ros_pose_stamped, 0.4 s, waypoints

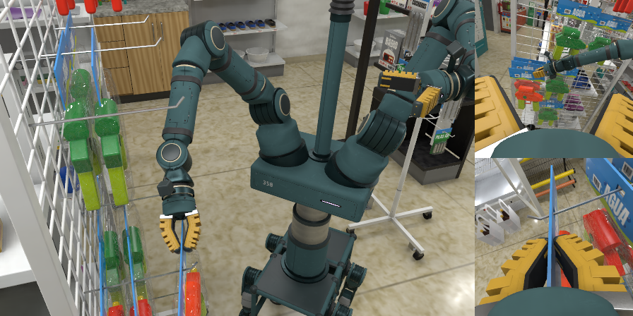R 702 -80 1180, 65 51 -56, 57 -82 -9, 0. L 359 220 1446, 67 -74 -7, -74 -67 5, 87. Camera 1163 294 1789, -73 -39 -56, -47 88 0
right_pose: {position: {x: 0.7024, y: -0.0801, z: 1.1803}, orientation: {x: -0.849, y: -0.243, z: -0.434, w: 0.179}}
right_gripper: {position: 0.0004}
left_pose: {position: {x: 0.3586, y: 0.2202, z: 1.4460}, orientation: {x: 0.674, y: -0.282, z: 0.616, w: 0.293}}
left_gripper: {position: 0.0870}

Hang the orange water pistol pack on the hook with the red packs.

right_pose: {position: {x: 0.7230, y: -0.1021, z: 1.1797}, orientation: {x: -0.833, y: -0.285, z: -0.444, w: 0.166}}
right_gripper: {position: 0.0000}
left_pose: {position: {x: 0.3584, y: 0.2200, z: 1.4461}, orientation: {x: 0.674, y: -0.282, z: 0.616, w: 0.293}}
